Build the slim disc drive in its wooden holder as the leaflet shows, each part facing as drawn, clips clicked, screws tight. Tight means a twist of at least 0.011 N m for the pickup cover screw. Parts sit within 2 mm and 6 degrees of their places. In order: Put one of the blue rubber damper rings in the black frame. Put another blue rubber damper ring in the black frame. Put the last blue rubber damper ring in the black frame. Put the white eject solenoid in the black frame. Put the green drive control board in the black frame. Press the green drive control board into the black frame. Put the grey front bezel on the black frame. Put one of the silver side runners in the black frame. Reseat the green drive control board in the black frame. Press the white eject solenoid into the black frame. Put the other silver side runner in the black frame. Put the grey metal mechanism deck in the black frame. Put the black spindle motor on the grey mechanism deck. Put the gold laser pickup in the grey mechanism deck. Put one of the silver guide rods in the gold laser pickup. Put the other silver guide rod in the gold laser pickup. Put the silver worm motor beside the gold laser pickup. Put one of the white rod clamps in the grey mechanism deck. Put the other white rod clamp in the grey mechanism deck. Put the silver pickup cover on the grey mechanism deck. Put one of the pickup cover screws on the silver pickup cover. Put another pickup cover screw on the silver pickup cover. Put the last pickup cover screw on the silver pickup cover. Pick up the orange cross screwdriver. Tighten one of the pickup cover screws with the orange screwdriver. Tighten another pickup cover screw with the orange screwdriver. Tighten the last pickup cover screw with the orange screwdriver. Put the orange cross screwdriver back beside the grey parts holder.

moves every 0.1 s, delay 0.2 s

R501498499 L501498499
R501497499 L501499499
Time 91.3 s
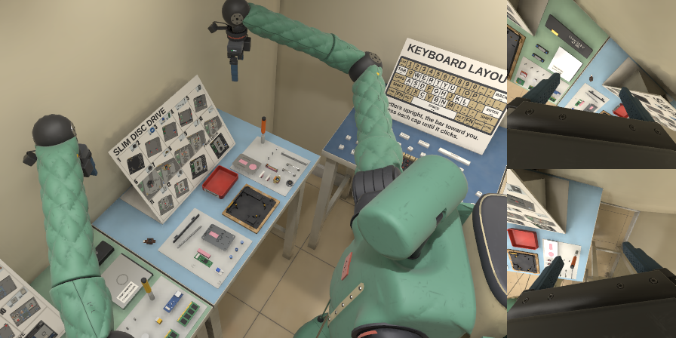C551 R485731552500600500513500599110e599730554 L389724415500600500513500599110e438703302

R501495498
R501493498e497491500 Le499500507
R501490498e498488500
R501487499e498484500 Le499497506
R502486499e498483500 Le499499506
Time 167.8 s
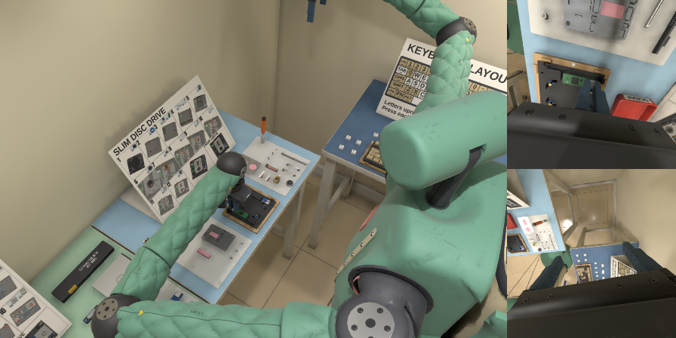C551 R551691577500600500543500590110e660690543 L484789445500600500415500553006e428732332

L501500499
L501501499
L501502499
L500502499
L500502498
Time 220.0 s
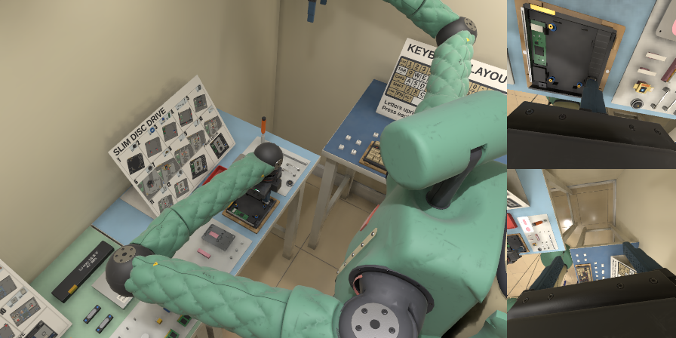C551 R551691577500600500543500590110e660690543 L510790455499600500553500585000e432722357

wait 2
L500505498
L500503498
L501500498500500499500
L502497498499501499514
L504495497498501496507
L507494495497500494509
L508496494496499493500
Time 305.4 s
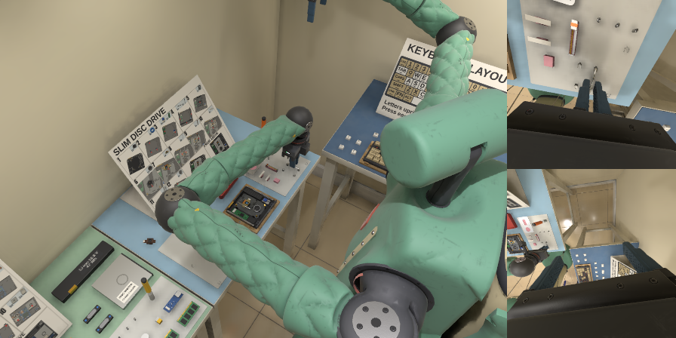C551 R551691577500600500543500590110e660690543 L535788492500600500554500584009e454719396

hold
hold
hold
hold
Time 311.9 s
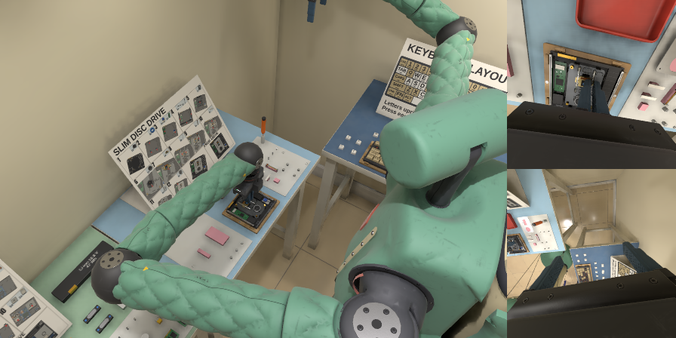C551 R551691577500600500543500590110e660690543 L496789455500600499553501585004e428715350

hold
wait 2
L500496498
L500494499501500500504
L501492500501498500500
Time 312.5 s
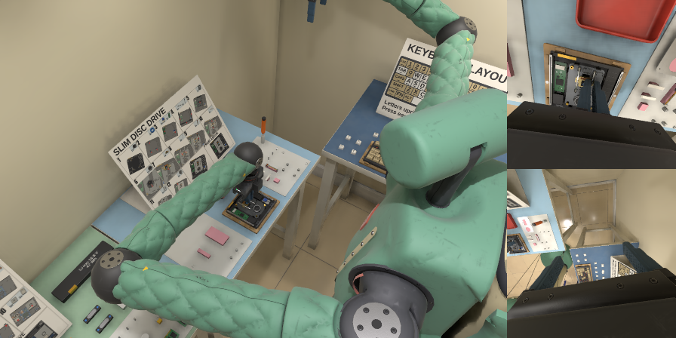C551 R551691577500600500543500590110e660690543 L495789455500600499553501585005e428714350

L502492501500497500500
L501494501500498500500
hold
hold
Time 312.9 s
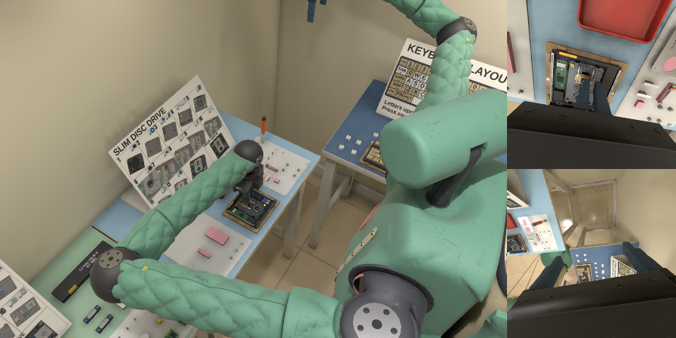C551 R551691577500600500543500590110e660690543 L496787456500600500551500586009e428713350

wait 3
L504496503500495499503
L507495508501489499507
L509496511501485499500
L509498512501484498504
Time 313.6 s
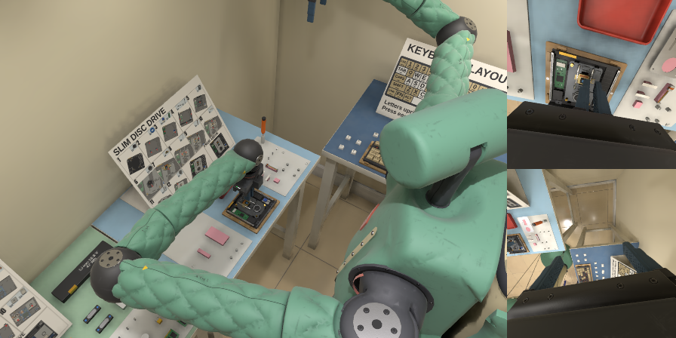C551 R551691577500600500543500590110e660690543 L496786457501600500547500588016e428714352

L508498513501483498500
L508498513501483498505
L509498513501484498500
L509498514501483498504
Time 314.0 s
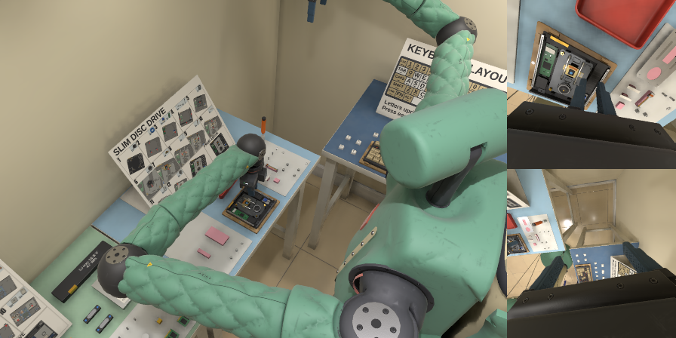C551 R551691577500600500543500590110e660690543 L500785462503600501525498597025e431718356

L508497513501483498500
L509497513501483498504
L508498512501484499500
L508499512501484499504
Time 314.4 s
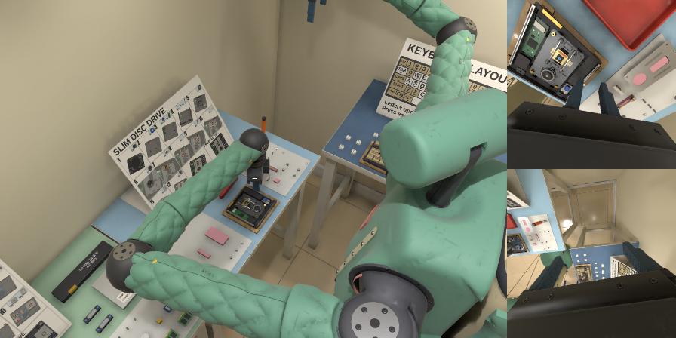C551 R551691577500600500543500590110e660690543 L503785468506600503500497600033e433721360

L509499513501483498500
L510499514501483498504
L509498514501483498500
L509498514501483498504
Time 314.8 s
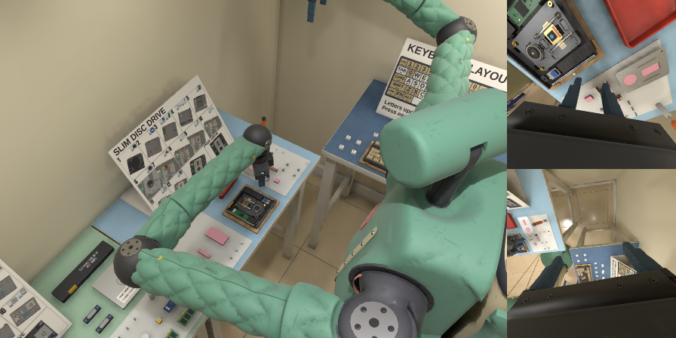C551 R551691577500600500543500590110e660690543 L507785474507600506476496597041e436725365

L510498513501484498500
L509498513501483498504
L508498513501483498500
L508499513501483498504
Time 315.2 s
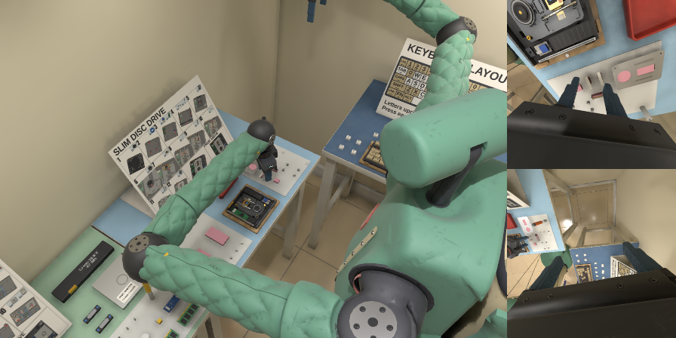C551 R551691577500600500543500590110e660690543 L510785481508599508453496588049e439728369

L509499513501483499500
L508499513501483499500
L508500513500484498500
L507502512500485498500e512514512
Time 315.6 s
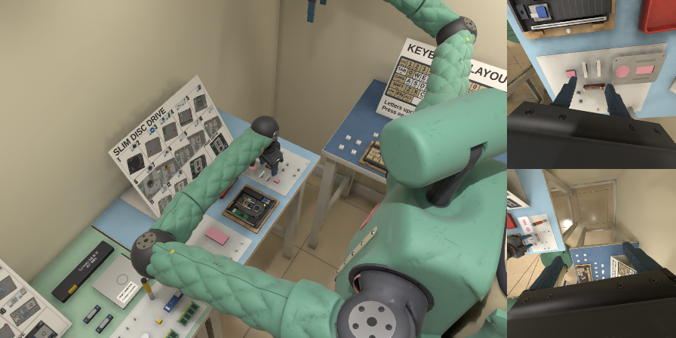C551 R551691577500600500543500590110e660690543 L513785487508599511432497574053e443731373

L506504510500487498500
L505505508501489498505
L504503505501493499500
L503502503501495499500
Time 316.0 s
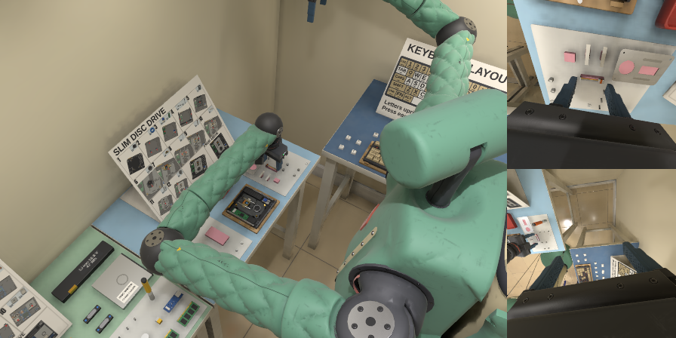C551 R551691577500600500543500590110e660690543 L516787492509599513419500558053e446736376

L502501501501498499497
hold
hold
hold
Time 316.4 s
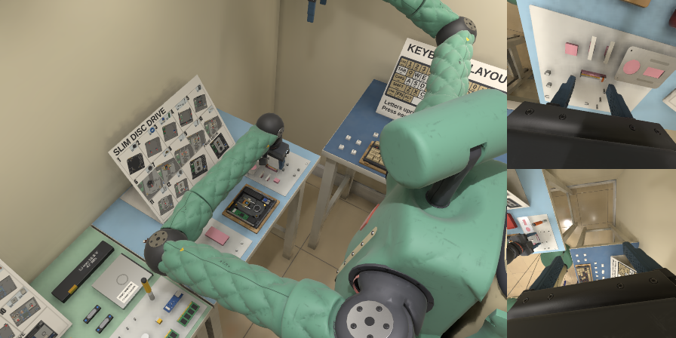C551 R551691577500600500543500590110e660690543 L517788493509598515415500553055e447737377

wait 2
L501500499
L501501499
L500502499
L500502499500500500497
L500502499500500500507
